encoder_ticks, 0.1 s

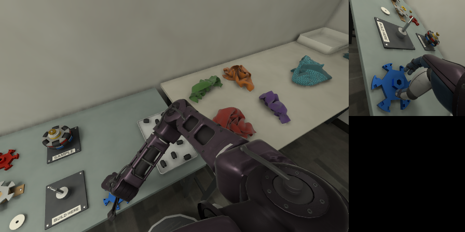R joints 67 12 -122 107 13 -62 94, 366 84 46, 0 0 -100, 83 56 0, 46, tips 13 10 105, 20 69 105, 5 69 105, -8 34 55, -17 33 50. Torso joints 752. Base. Head -31 50. Camera 117 -40 689, 55 -33 -77, -51 -86 0
2808,2189,664,3267,2196,1341,3121,46,13,10,105,20,69,105,5,69,105,-8,34,55,-17,33,50,752,0,0,2048,1698,2618

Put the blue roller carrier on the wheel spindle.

2782,2192,671,3245,2179,1355,3105,46,13,10,105,20,69,105,5,68,105,-9,33,56,-17,33,50,752,0,0,2048,1698,2618
